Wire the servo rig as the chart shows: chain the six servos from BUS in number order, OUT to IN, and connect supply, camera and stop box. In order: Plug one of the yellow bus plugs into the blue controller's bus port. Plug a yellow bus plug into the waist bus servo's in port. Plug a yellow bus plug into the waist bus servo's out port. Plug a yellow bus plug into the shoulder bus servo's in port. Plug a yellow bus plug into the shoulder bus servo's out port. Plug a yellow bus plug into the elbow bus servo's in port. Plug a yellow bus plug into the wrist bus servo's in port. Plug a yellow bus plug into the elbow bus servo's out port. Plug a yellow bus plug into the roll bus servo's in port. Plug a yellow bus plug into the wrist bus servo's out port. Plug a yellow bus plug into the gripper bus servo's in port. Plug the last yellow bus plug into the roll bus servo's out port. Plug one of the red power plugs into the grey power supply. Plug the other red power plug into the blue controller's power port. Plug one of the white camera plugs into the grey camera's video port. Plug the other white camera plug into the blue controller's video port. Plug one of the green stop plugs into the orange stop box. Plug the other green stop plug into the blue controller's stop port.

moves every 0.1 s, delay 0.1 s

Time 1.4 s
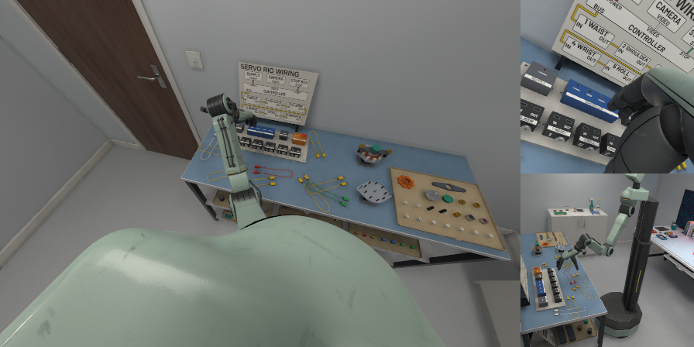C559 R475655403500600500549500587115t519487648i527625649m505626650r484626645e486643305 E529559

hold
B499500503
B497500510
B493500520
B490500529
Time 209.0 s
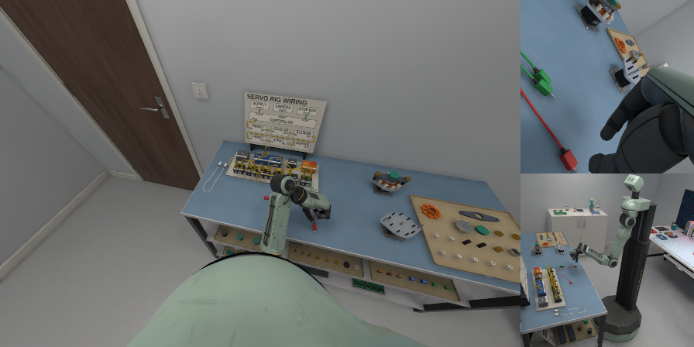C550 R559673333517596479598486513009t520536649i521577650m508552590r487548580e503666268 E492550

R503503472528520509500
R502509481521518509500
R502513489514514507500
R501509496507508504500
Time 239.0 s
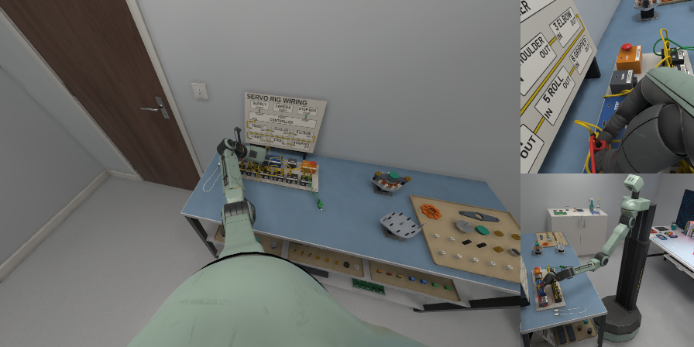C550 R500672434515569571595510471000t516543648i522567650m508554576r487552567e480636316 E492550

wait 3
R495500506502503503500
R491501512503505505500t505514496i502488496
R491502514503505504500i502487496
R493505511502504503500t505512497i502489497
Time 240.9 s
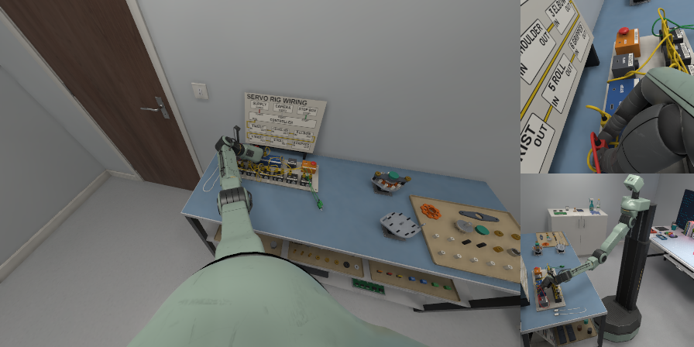C550 R496675439515567573592518464000t518543649i522568651m508554576r487552567e477627323 E492550

Rt504517495i503484494
Rt503519494i503482493
Rt504521493i503481493
Rt504526491i504476490r500500501
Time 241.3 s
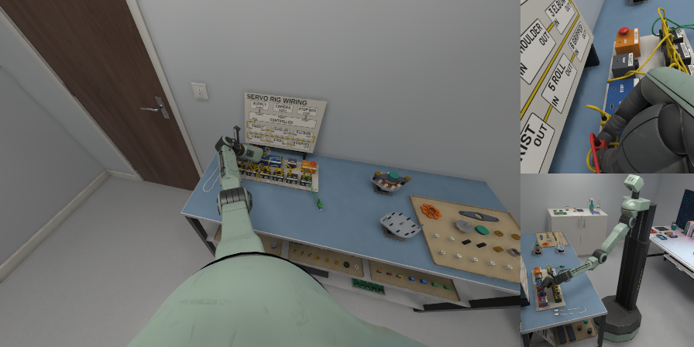C550 R496675439515567573592518464000t518542649i522567650m508554576r487551567e477627323 E492550

R499505501499500498500t506534486i506469485
R498507501498500497500t506535485i506468484
R498509500
R499511500i506468484
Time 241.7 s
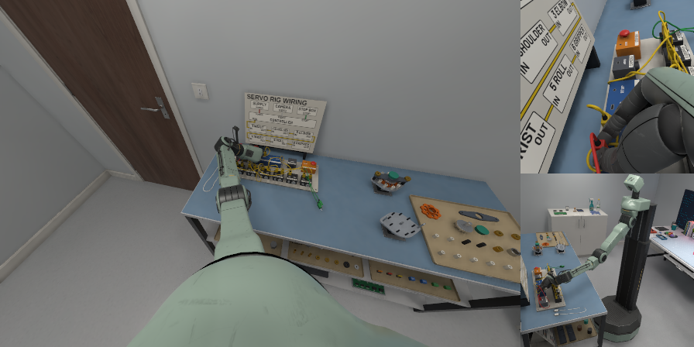C550 R495676440517567572592515464000t518543649i523567650m508554576r487551568e477625325 E492550

R500512501
R500514501
R500516500
R500517500498500500500
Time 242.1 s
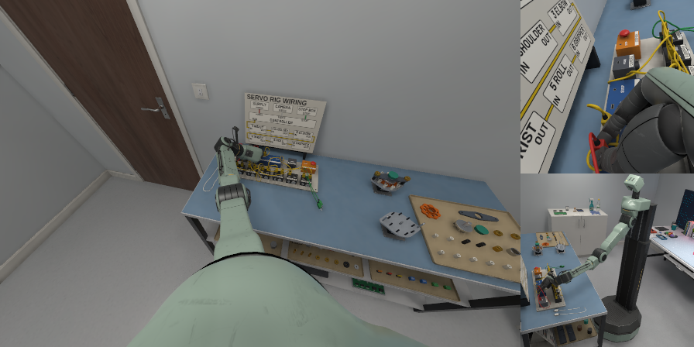C550 R495676441517566573592515464000t518543649i522567650m508554576r487551568e476624326 E492550

hold
hold
hold
hold
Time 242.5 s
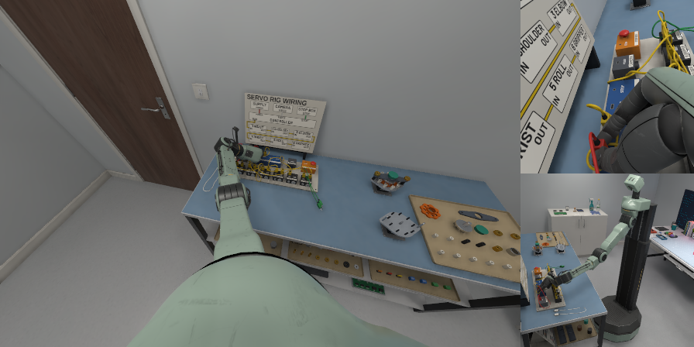C550 R495676441518566573592515464000t518543649i522567650m508554576r487551568e476624326 E492550

hold
hold
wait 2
R501517501
hold
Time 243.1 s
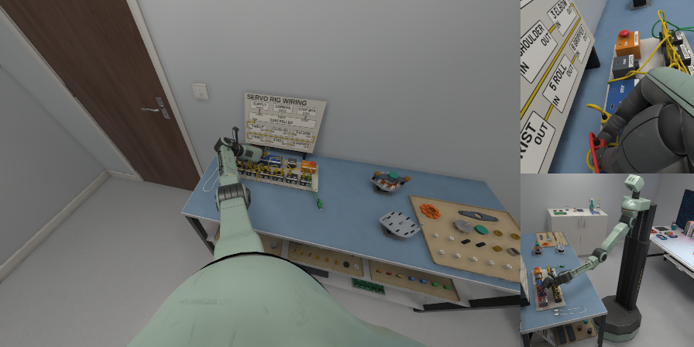C550 R495676441518566573592515464000t518543649i522567650m508554576r487551568e476624326 E492550

hold
hold
R501507500t505531487i505471486r500500499
R501499500t504528489i504474488
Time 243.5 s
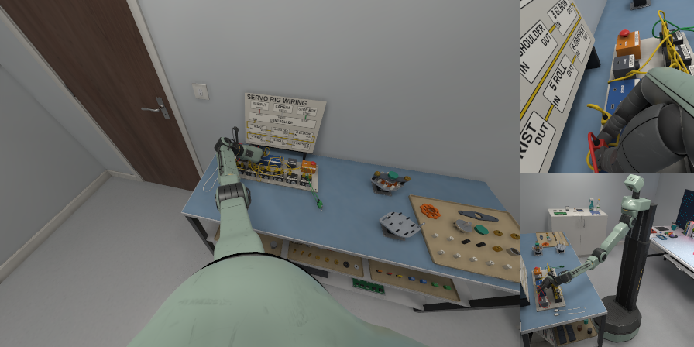C550 R495676441518566573592515464000t518543649i522567650m508554576r487551568e476623327 E492550

R502498500499498499500t504527490i504475489
R503498497501496499500t505525491i504477490
R502498496501496499500t505522493i502480492
Rt506519494i503482493
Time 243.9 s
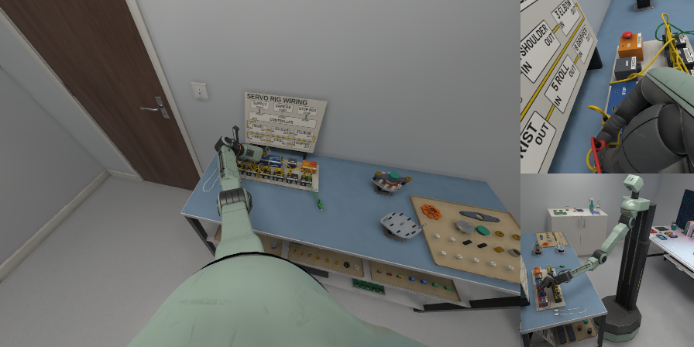C550 R496675439516567572593514467000t515543649i522567650m508554576r487551567e478628321 E492550

R500501500500500500500t505513496i502489496m500500499
Rt505512497i501490497
Ri502490497
hold
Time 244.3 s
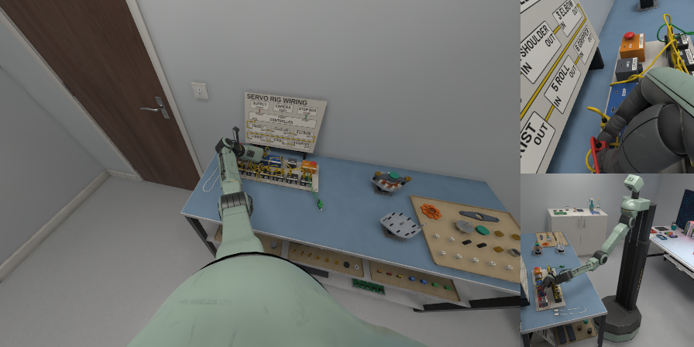C550 R496675438515567573594514468000t515542649i522567650m508554575r487551567e478630320 E492550

Rm500500501
R500500501
R500501501
R500502500
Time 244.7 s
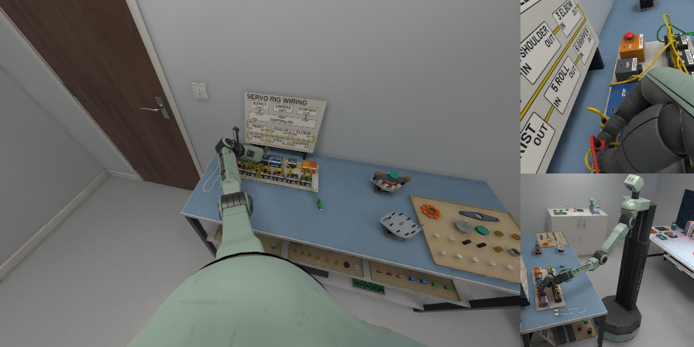C550 R496675439515567573594514468000t516543649i522568651m508554576r487551567e478630321 E492550

R500503499
R500504500
R500505500
R500505500t504514496i502487496
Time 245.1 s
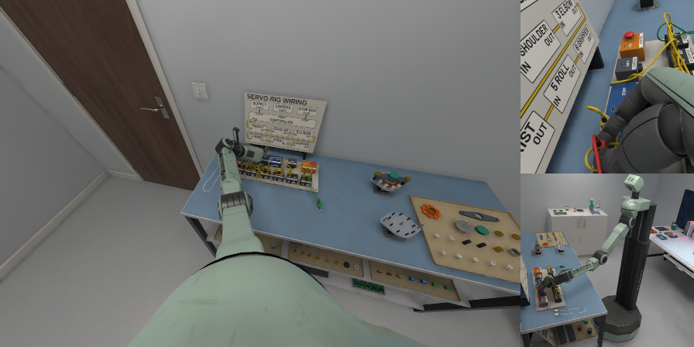C550 R496676439515567573594514468000t517543649i522568651m508554576r487551567e478629321 E492550

Rt504516495i502485495
Rt504518495i502484494
Rt504520494i502482493
R500502500t504522493i502480492
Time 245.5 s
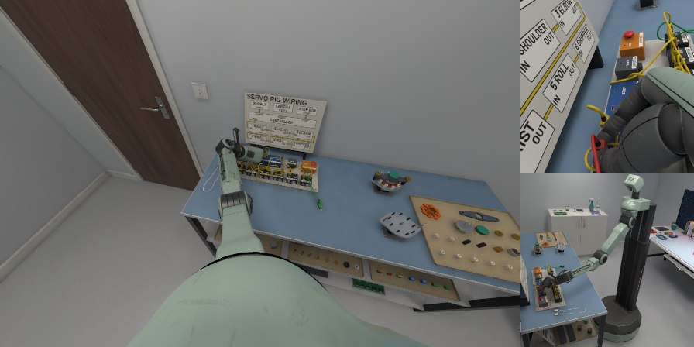C550 R496676439515567573594514468000t517543649i523567651m508554576r487551567e478629321 E492550

R501502499i503479492
R500502499t505523492
R498501500
R499501501
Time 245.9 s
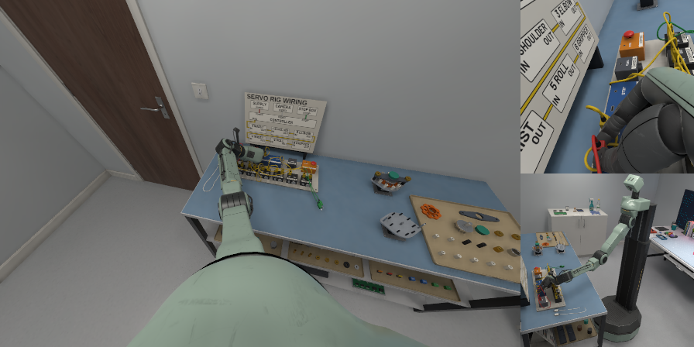C550 R496676439515567573594514468000t517542649i523567651m508554576r487551567e478630321 E492550

R502503500t505521493i501481492
Rt505518495i500484494
R501504499t504520494i500482493
Rt505522493i501480492
